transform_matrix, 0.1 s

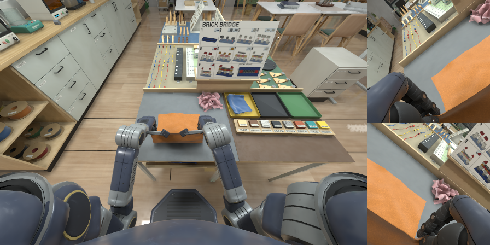R 431 -87 117, 13 0 -99, 99 0 13, 0, tips 14 40 126, 24 50 125, 8 51 127, -10 43 56, -22 42 51. L 430 152 115, 13 0 -99, -99 0 -13, 0, tips 15 -38 125, 24 -48 125, 4 -47 126, -10 -43 56, -22 -42 51. Base. Head 0 54. Camera 105 1 644, 58 0 -81, 0 -100 0
right matrix: 0.002 0.992 0.127 0.431 1.000 -0.003 0.003 -0.087 0.003 0.127 -0.992 0.117; gripper: 0.000; thumb: 0.014 0.040 0.126; index: 0.024 0.050 0.125; middle: 0.008 0.051 0.127; ring: -0.010 0.043 0.056; little: -0.022 0.042 0.051
left matrix: 0.004 -0.991 0.131 0.430 -1.000 -0.003 0.002 0.152 -0.002 -0.131 -0.991 0.115; gripper: 0.000; thumb: 0.015 -0.038 0.125; index: 0.024 -0.048 0.125; middle: 0.004 -0.047 0.126; ring: -0.010 -0.043 0.056; little: -0.022 -0.042 0.051
base: 0.000 0.000 0.000
head: 0.001 0.949

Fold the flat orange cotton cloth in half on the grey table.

right matrix: 0.003 1.000 0.022 0.454 1.000 -0.003 0.002 -0.086 0.002 0.022 -1.000 0.120; thumb: 0.017 0.062 0.118; index: 0.021 0.040 0.121; middle: 0.006 0.040 0.121; ring: -0.011 0.044 0.055; little: -0.021 0.042 0.051
left matrix: -0.005 -1.000 0.017 0.453 -1.000 0.005 0.001 0.151 -0.001 -0.017 -1.000 0.118; thumb: 0.017 -0.057 0.118; index: 0.021 -0.041 0.122; middle: 0.005 -0.040 0.121; ring: -0.010 -0.044 0.056; little: -0.021 -0.042 0.051
